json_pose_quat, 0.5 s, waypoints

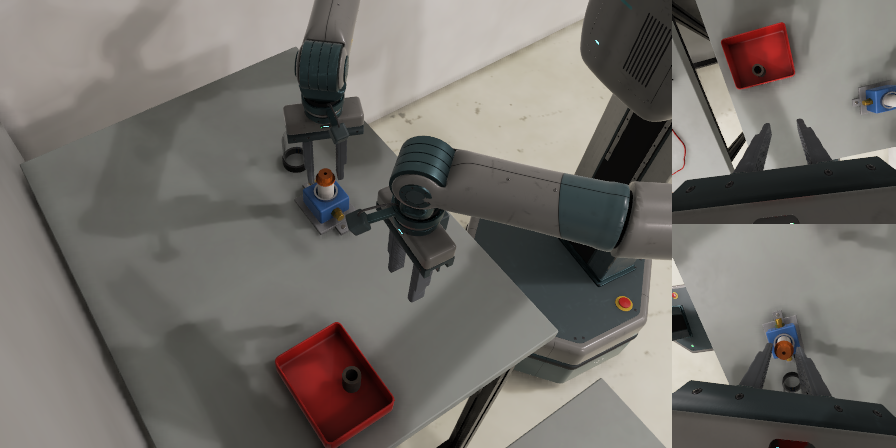R 712 -79 111, 0 0 -100, 96 -28 0, 43. L 711 214 179, -1 0 -100, 3 -100 0, 48. Camera 1019 608 1041, -24 -51 -82, -90 44 0
{"right": {"position": [0.712, -0.079, 0.111], "rotation": [0.001, -0.800, -0.600, 0.001], "gripper": 0.043}, "left": {"position": [0.711, 0.214, 0.179], "rotation": [0.000, -1.000, -0.017, 0.003], "gripper": 0.048}}

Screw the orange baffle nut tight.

{"right": {"position": [0.714, -0.080, 0.113], "rotation": [0.001, -0.333, -0.943, -0.001]}}
